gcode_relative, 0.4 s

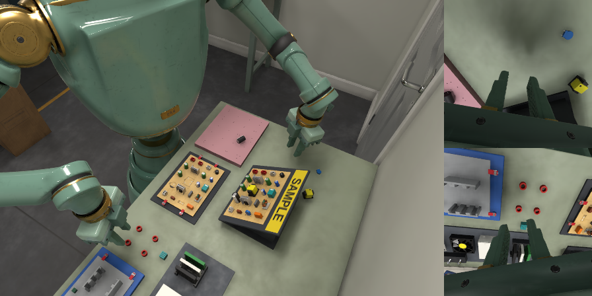R 345 -273 923, 13 12 -99, -67 74 0, 26. L 408 259 876, -4 -9 -100, 96 -28 -1, 29. Base. Camera 694 -275 1585, -47 40 -79, 64 77 1

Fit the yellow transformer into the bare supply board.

T2 G91 G1 X54.3 Y7.0 Z-3.5 A-3.8 B1.3 C-4.3 S32.6
